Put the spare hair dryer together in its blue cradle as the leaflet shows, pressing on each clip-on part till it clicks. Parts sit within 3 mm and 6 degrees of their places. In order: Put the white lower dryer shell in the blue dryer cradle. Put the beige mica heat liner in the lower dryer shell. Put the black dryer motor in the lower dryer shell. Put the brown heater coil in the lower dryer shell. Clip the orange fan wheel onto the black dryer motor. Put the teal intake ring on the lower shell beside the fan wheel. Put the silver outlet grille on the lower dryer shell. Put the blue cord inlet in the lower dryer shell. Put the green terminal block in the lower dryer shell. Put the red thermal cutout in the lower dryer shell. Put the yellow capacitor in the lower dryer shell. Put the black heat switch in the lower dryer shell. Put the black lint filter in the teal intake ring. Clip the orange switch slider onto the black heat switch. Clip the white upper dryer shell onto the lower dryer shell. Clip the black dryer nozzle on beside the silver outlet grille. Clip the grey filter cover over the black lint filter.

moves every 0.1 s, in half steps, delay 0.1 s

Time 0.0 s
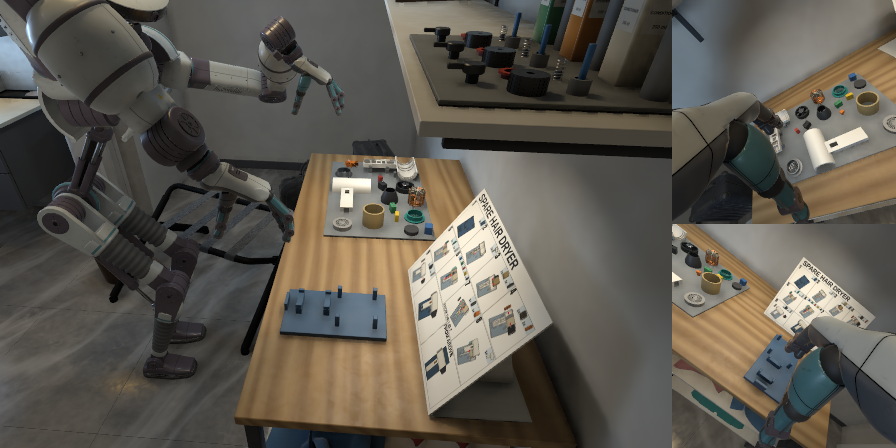C534 R458625430501600501600499507119t521487652i530630654m506630655e359486434 L485610581500600500400500493119t521514652i530370654m506370654e435618674

hold
L500502500
R500502500
Re500500485 L500502500e494496502
R500502500e499500477 Le489490505
Re498500470 Le488486507
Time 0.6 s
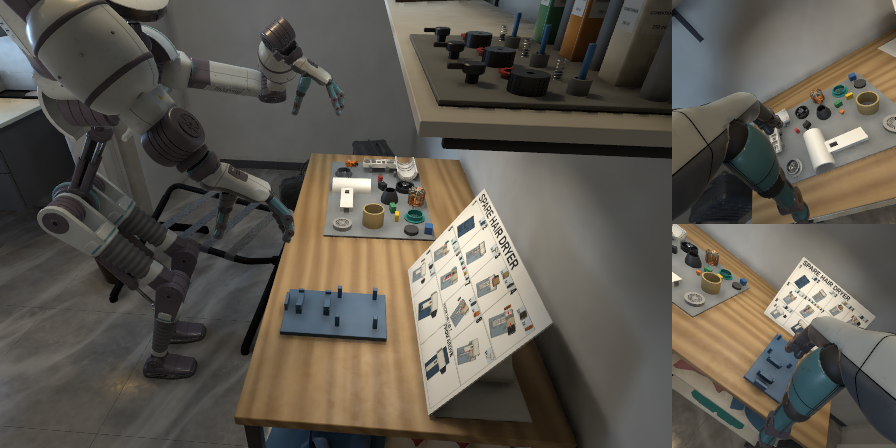C534 R458625430501600501600499507119t521487652i530630654m506630655e359486432 L485610581500600500400500493119t521514652i530370654m506370654e434616674

Re498502466 L500504500e485488506
R500502500e497500462 Le482484508
Re497502458 L500504500e480482509
Re497504453 Le478478510
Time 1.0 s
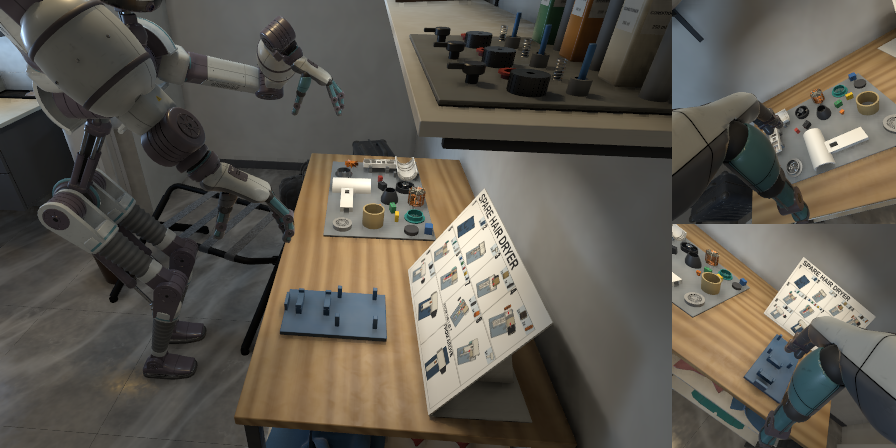C534 R458626430501600501600499507119t521487652i530630654m506630655e358486424 L485611581500600500400500493119t521514652i530370654m506370654e431613676

R500502500e496504451 Le475476508
Re496506450 Le474472509
Re496508451 Le472472510
R497502499e497508453 Le470470511
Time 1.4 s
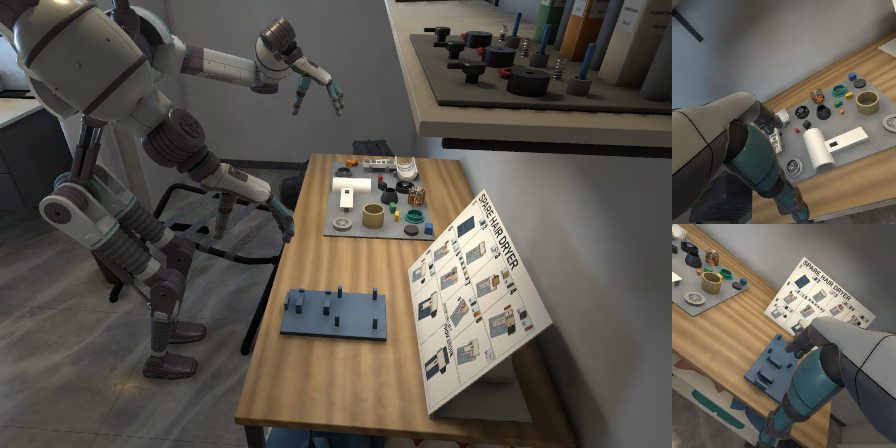C534 R458626430501600501600499507119t521487652i530630654m506630655e358487414 L485611581500600500400500493119t521514652i530370654m506370654e426607678

Re497510453 L500504500e469468509
R500502500e498510455 Le467464510
Re500512459 Le466464508
Re497512462 Le466462508
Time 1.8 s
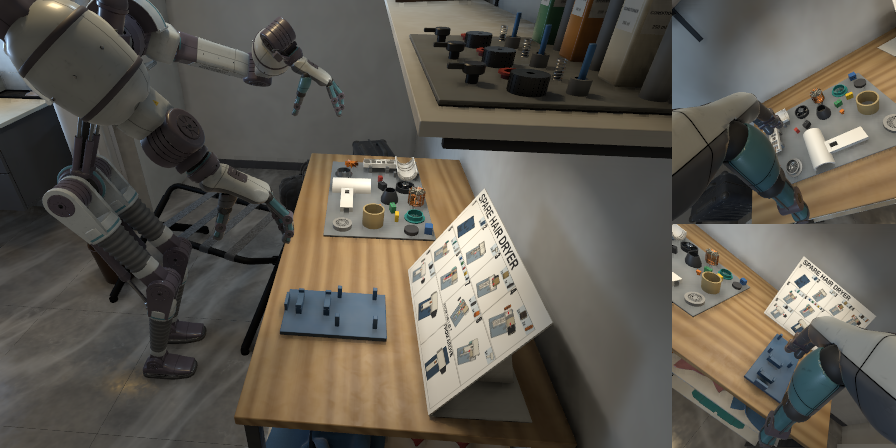C534 R458626430501600501600499507119t521487652i530630654m506630655e357488407 L485611581500600500400500493119t521514652i530370654m506370654e421602679

Re496512465 L499500503e466462506
R498500501e495512467 Le466460506
Re494510472 Le468460503
R498500501e495510478 L500500500e472466501
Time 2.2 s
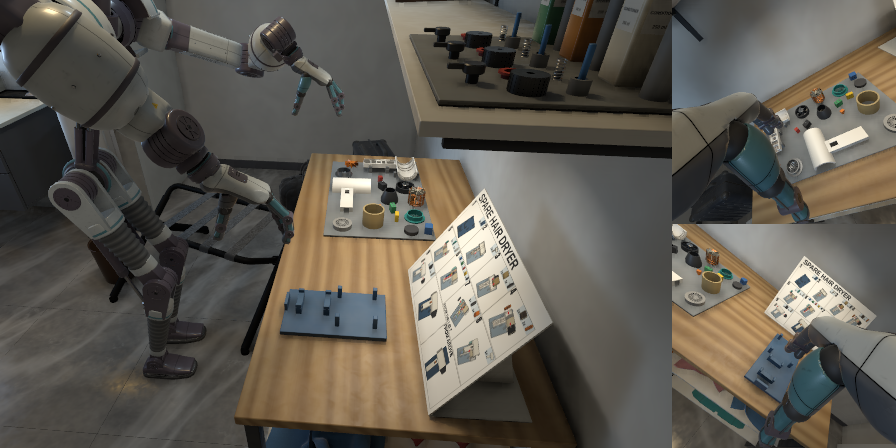C534 R458626430501600501600499507119t521487652i530630654m506630655e357490400 L485611581500600500400500493119t521514652i530370654m506370654e414593680

Re495508483 Le476472500
R500498500e494506487 L500498500e480478500
R500496500e494504492 L500496500e487482499
R500494500e495502493 Le491486500
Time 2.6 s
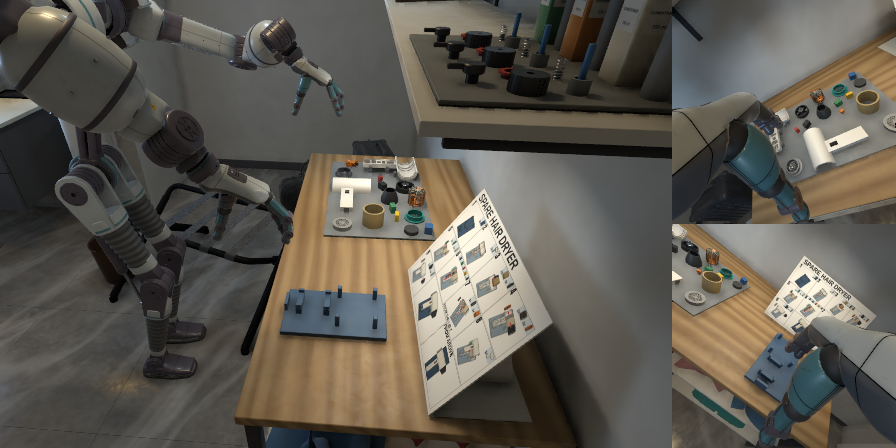C534 R458626430500600501600499507119t521487652i530630654m506630655e356492396 L485611581500600500400500493119t521514652i530370654m506370654e409587680

L500496500
R502496499 L500494500
L500498500
R503496501
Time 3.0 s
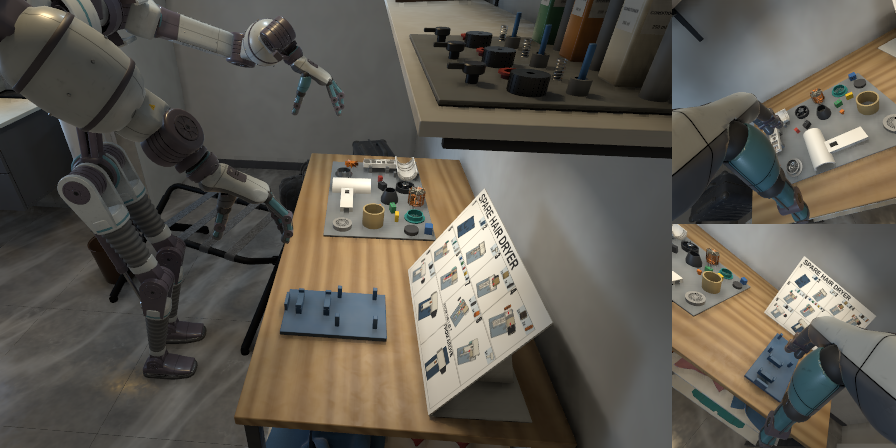C534 R457626430500600501600500507119t521487652i530630654m506630655e356493396 L485611581500600500400500493119t521514652i530370654m506370654e408585680

hold
hold
L499498503
hold
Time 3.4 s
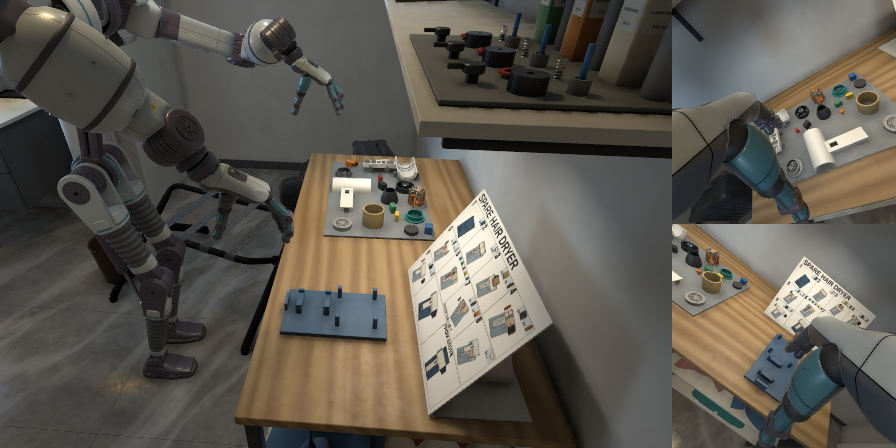C534 R458626430501600501600499507119t521487652i530630654m506630655e356493396 L485611581500600500400500493119t521514652i530370654m506370654e408585680

L500498504 B500499499
L499498507 B501497499
L498498510 B501496499
L496498511500498500500 B501496498
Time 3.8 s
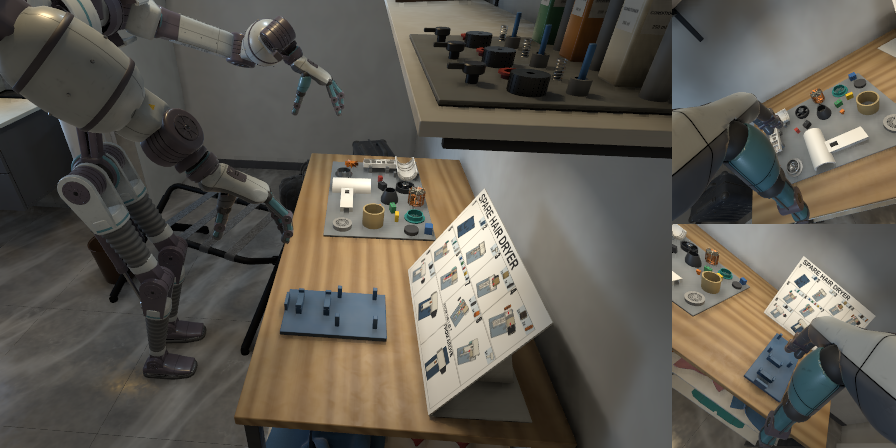C534 R457625430501600500600499507119t521487652i530630654m506630655e355492395 L485611581500600500400500493119t521514652i530370654m506370654e407585680

L495498513 B501495498
L495498518 B502495498
L495498519 B502494497
L494500520500498500500 B502493496
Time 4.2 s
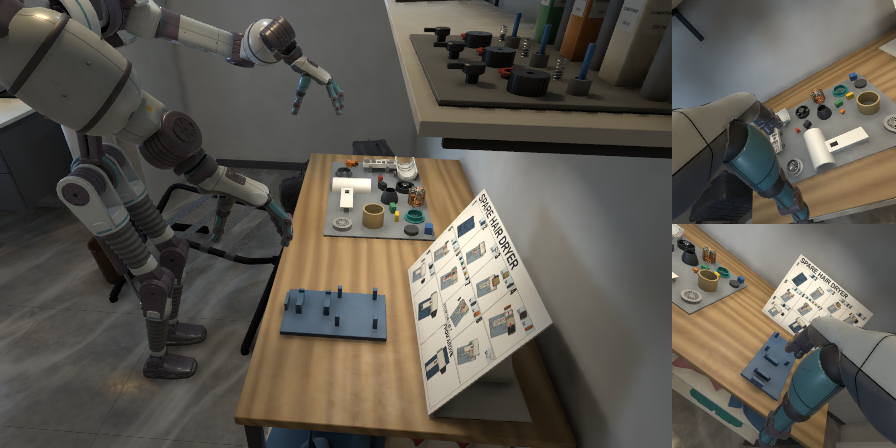C534 R458625427501600501600499507119t521487652i530630654m506630655e355492393 L485610581500600500400500493119t521514652i530370654m506370654e407585680

L493500523 B502492497
L491498524 B503491497
L493498527 B503490496
L492500530500498500500 B503490495
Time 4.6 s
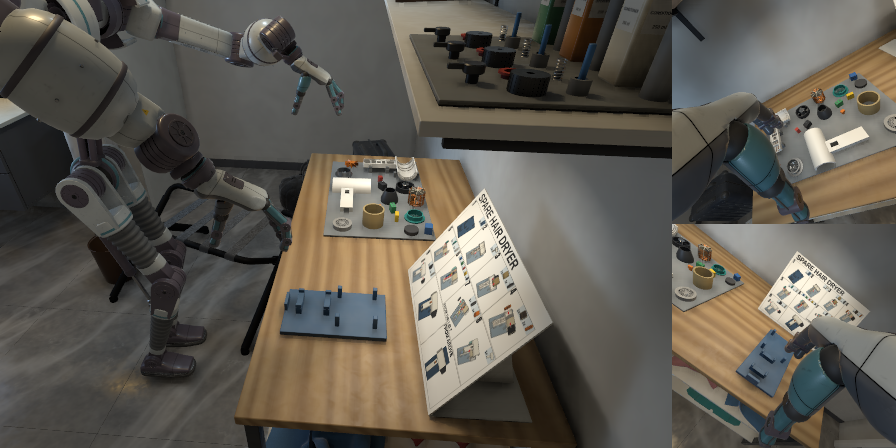C534 R458626423501600501600499506119t521487652i530630654m506630655e355492390 L485610581500600499400500493119t521514652i530370654m506370654e406585680

L490500531 B503489495
L489498534500498500500e478488528 B503489495
L490498536e476486529 B503488495
L488498536500496500500e473488528 B504487495
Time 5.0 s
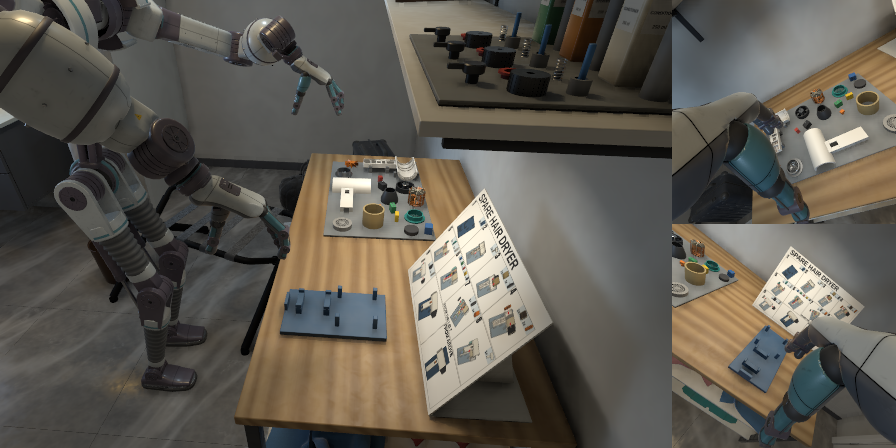C534 R457625416501600501600499504119t521487652i530630654m506630655e354492385 L485610581500600499400500493119t521514652i530370654m506370654e405583680

L488500539 B504487494
L490500540 B504486494
L489502541500498500500 B504486494
L486498545500496500500 B504485494
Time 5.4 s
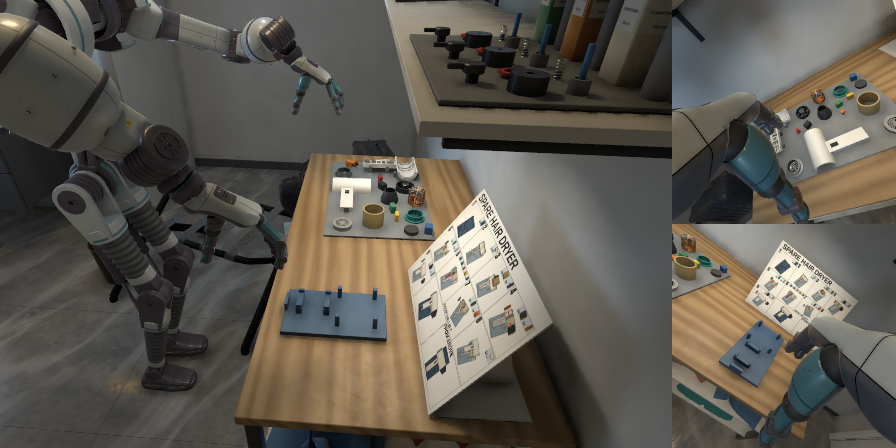C534 R457626408501600501600499502119t521487652i530630654m506630655e353493379 L485610581500600499400500493119t521514652i530370654m506370654e403581679

L485498546 B505485493
L485500546 B505484493
L487500545500496500500 B505484493
L488500547 B504484493
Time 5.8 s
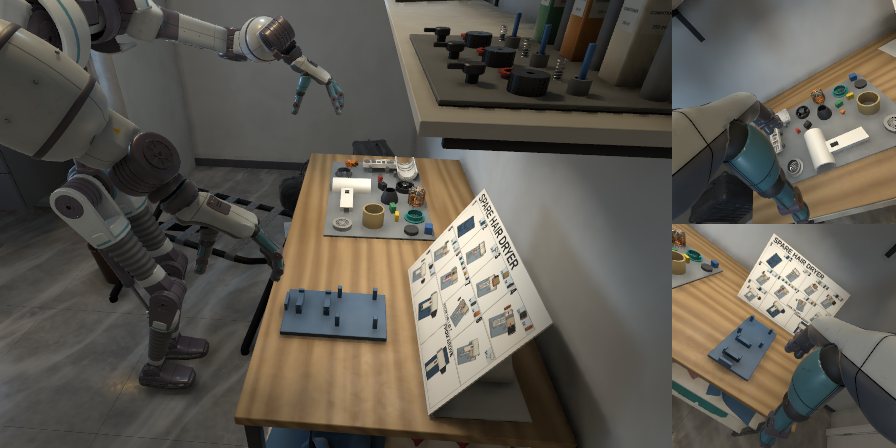C534 R456625400501600501600499501119t521487652i530630654m506630655e352493372 L485610581501600499400501493119t521514652i530370654m506370654e400579678

L485500549 B504484493
L483500550501498502500 B505483493
L483498550500496500500e462474534 B505483493
L485500549500496500500 B505483493
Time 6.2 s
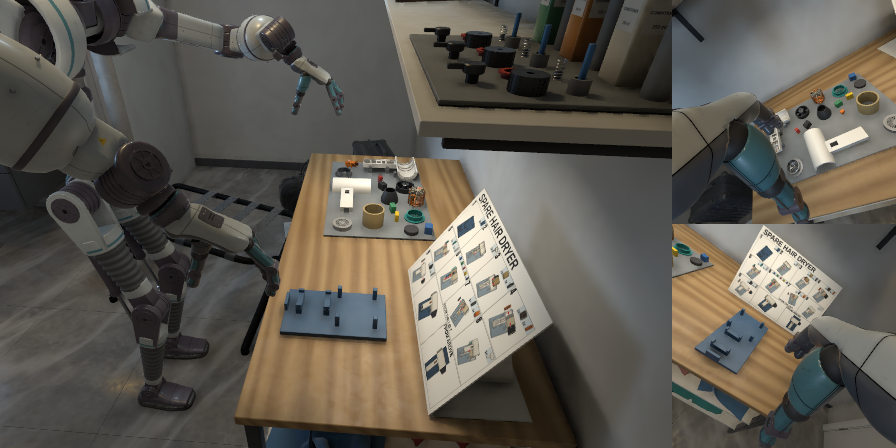C534 R455625390501600501600499499119t521487652i530630654m506630655e351493364 L485610581500600499400500493119t521514652i530370654m506370654e396576677

L486500549 B505483493
L485498552500496500500 B505483492
L485500552 B505483492
L483500551500496500500 B505483493
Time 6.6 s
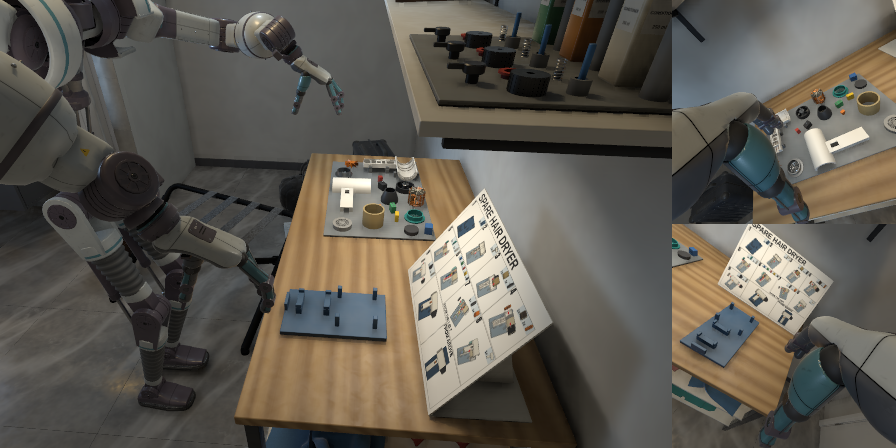C534 R455625380501600501600499496119t521487652i530630654m506630655e349492357 L485610581501600499400501493119t521514652i530370654m506370654e393571675

L485498550 B505483493
L484500549501498502500 B505483493
L485500549500498500500 B505483493
L485498549500496500500 B505483493
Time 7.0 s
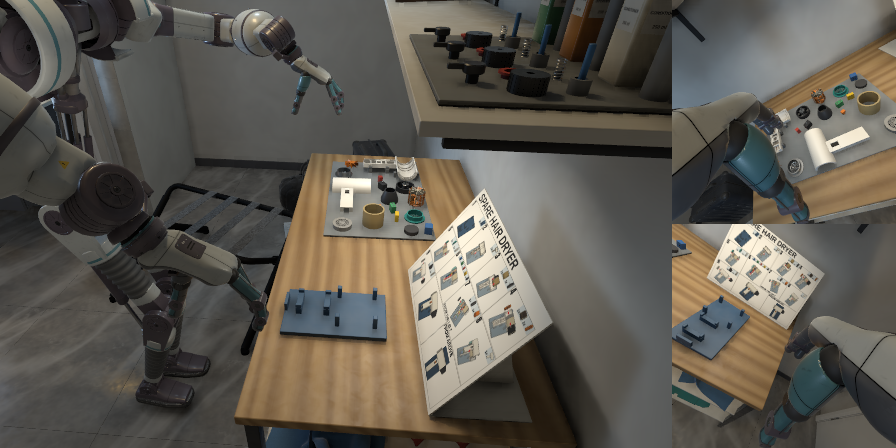C534 R453625369501600501600499494119t521487652i530630654m506630655e347493347 L485610582500600500400500493119t521514652i530370654m506370654e387563672

L485498549500496500500 B504483493
L487500548 B504484493
L486500546500498500500 B504484493
L486500546500496500500 B505485493
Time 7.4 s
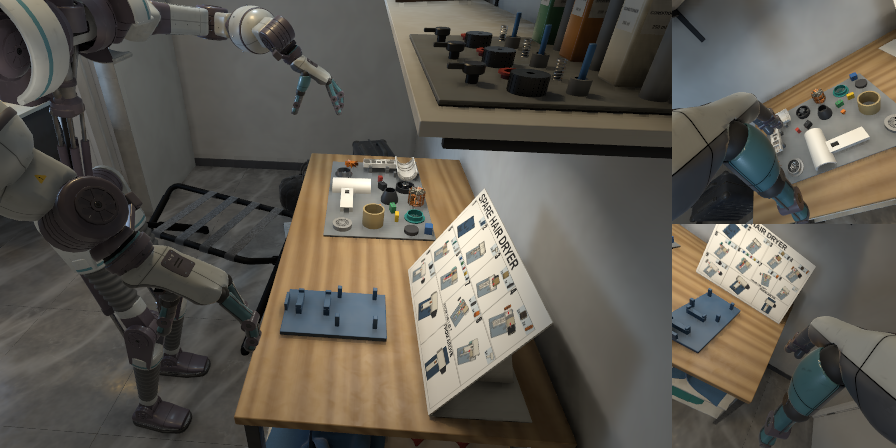C534 R452625360501600501600499492119t521487652i530630654m506630655e345492340 L485610582501600500400501493119t521514652i530370654m506370654e382557669

L486500545 B505485493
L488500544500498500500 B504485494
L488500541500498500500 B504485494
L486498540500496500500 B504486494
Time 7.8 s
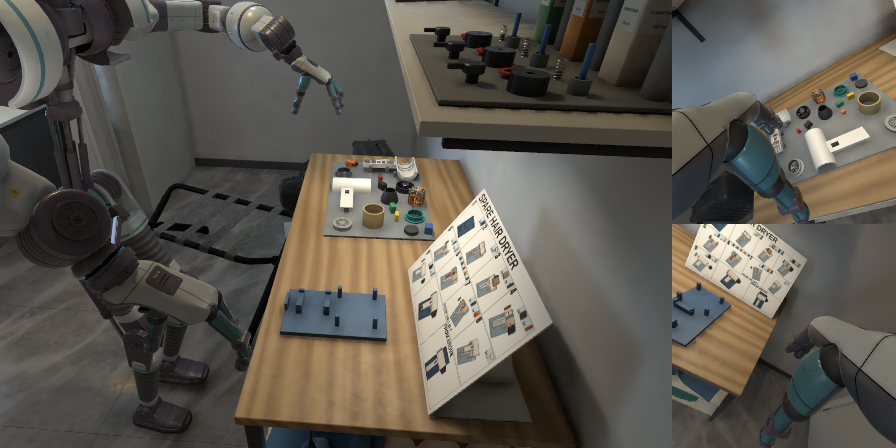C534 R450625352501600501600499490119t521487652i530630654m506630655e344492335 L485610582501600500400500493119t521514652i530370654m506370654e379551666

L488498539 B504487494
L489500538 B504488495
L490502536500498500500 B503488495
L489500534 B503489495
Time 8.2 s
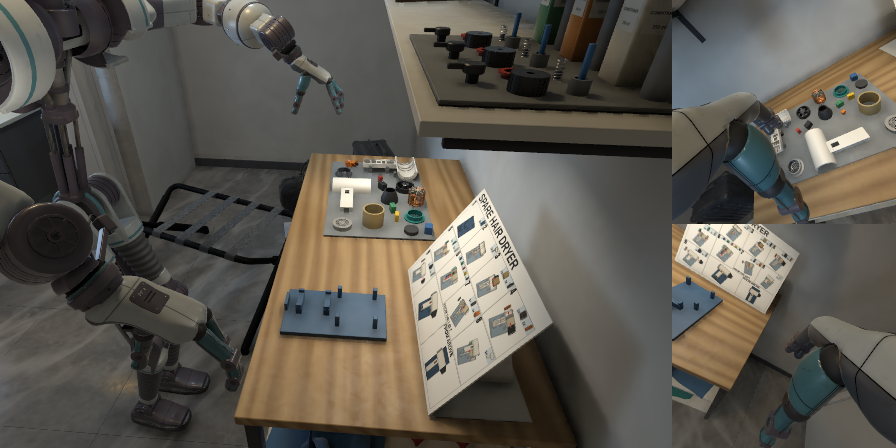C534 R449625344501600501599499488119t521487652i530630654m506630655e342492329 L485610582501600500400501493119t521514652i530370654m506370654e376544662

L490500531500498500500 B503489495
L492498530500498500500 B503490496
L492500527 B503491496
L492500527500498500500 B503492496
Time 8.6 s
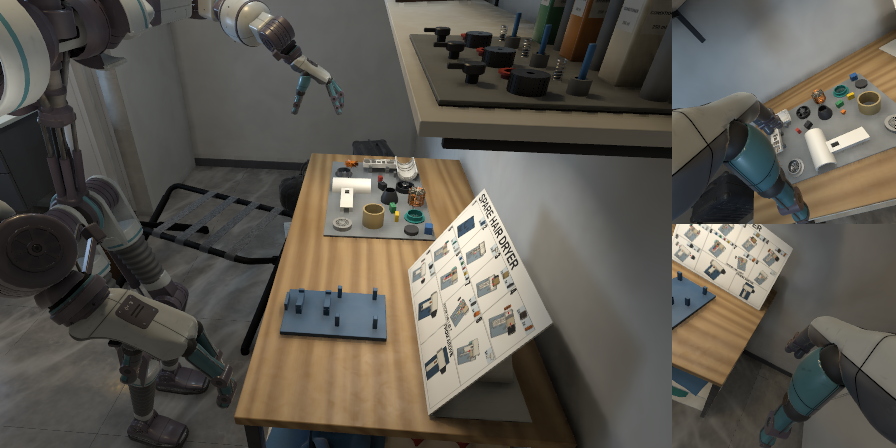C534 R447625338501600500599499487119t521487652i530630654m506630655e340492325 L485610581501600500400501493119t521514652i530370654m506370654e373539658

L493500525 B502492496
L493500522500498500500 B502492497
L494500516 B502493498
L496500515 B502495498
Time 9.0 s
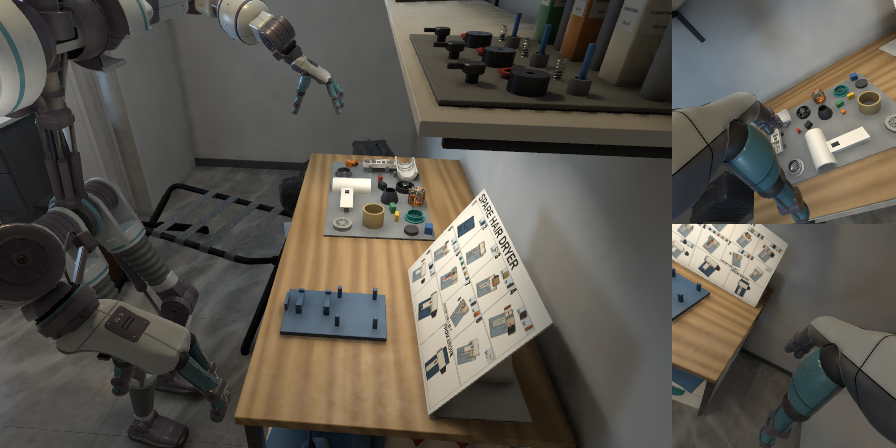C534 R446625333501600500599499486119t521487652i530630654m506630655e339492320 L485610582501600500400501493119t521514652i530370654m506370654e371533654

L496500515 B501496498
L498500514 B501496498
L497500510500498500500 B501497498
L497500507 B501498499
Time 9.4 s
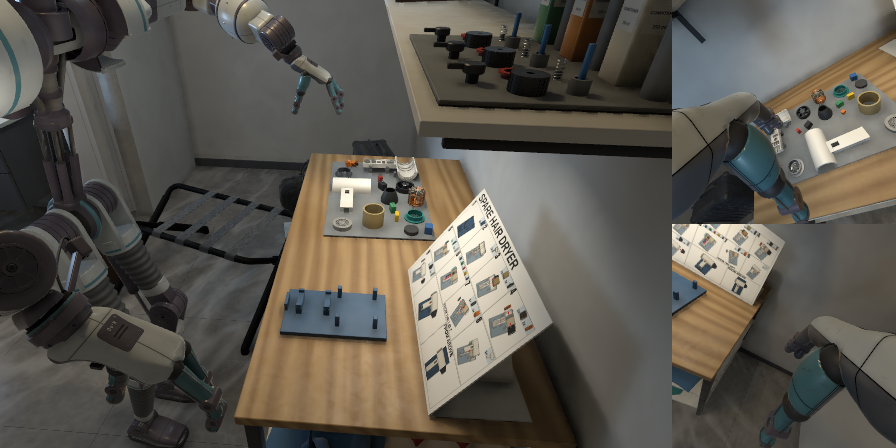C534 R446625331501600500599499485119t521487652i530630654m506630655e339492319 L485610582501600500400501493119t521514652i530370654m506370654e370532653

hold
hold
hold
hold
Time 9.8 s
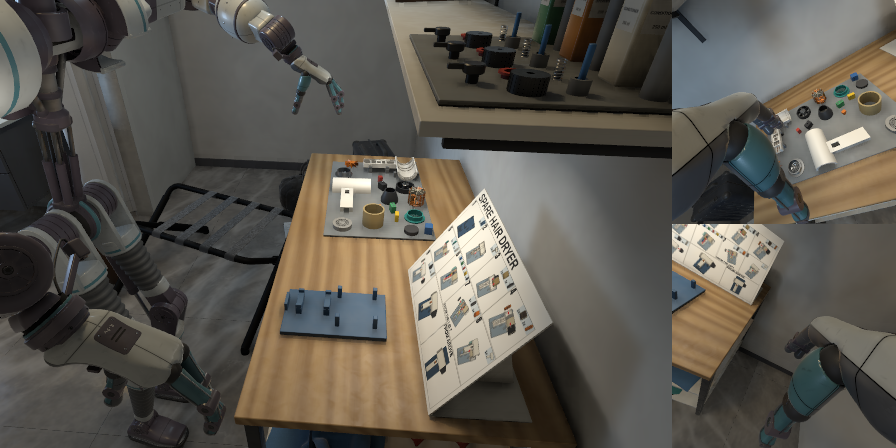C534 R446626330501600500599499485119t521487652i530630654m506630655e339492319 L485610581501600500400501492119t521514652i530370654m506370654e370531652

L498500501
R501500502 L500500503 B500499500
R501500504 L499500506 B501498499
R502502506 L497500507 B501497499
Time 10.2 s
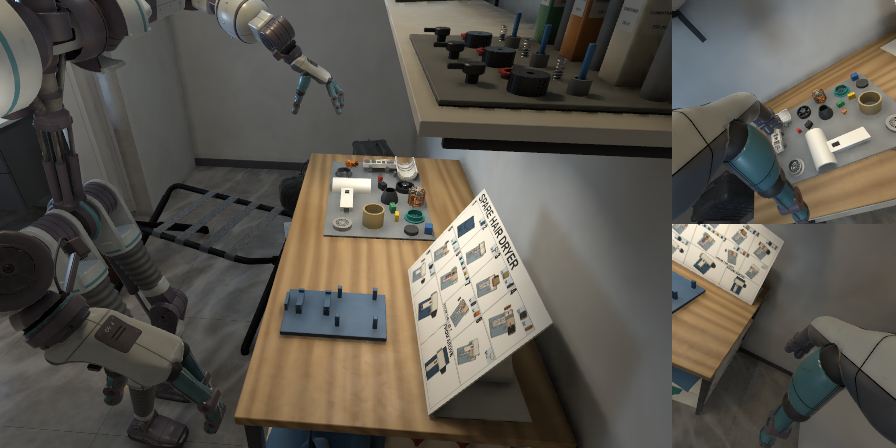C534 R446625330501600500599499485119t521487652i530630654m506630655e338493318 L485610582501600500400501492119t521514652i530370654m506370654e370531652

R503502508 L497500510 B501497498
R504500512500498500500 L495500511 B501496498
R503498515 L495500514500498500500 B501495498
R503500515 L495500516 B501494498
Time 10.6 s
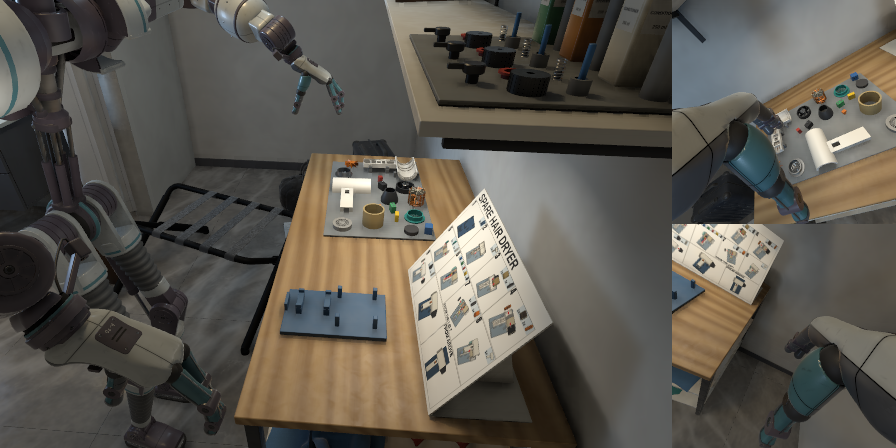C534 R446625330501600500599499485119t521487652i530630654m506630655e338493317 L485610582501600500400501493119t521514652i530370654m506370654e370529651

R503502518 L494500519 B502493497
R505500521500498500500 L494498522500498500500 B502493496
R507500522 L494500522 B502492496
R507502522 L494500525 B502491496
